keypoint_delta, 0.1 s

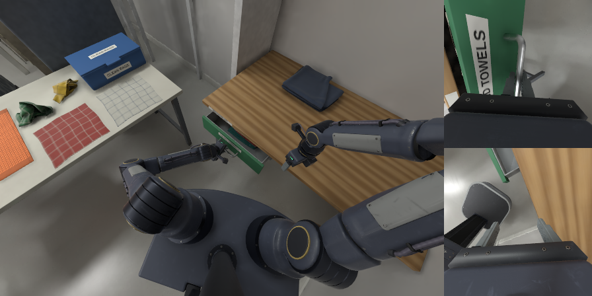R 291 632 262, 0 100 0, 91 0 42, 80. L 20 894 465, 47 74 48, -52 67 -53, 12. Base. Head 15 62. Camera 1584, 0 88 47, 100 0 0

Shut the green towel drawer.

R500500500500500500500500500 L513502512508492506503497500 B500500500 E499500
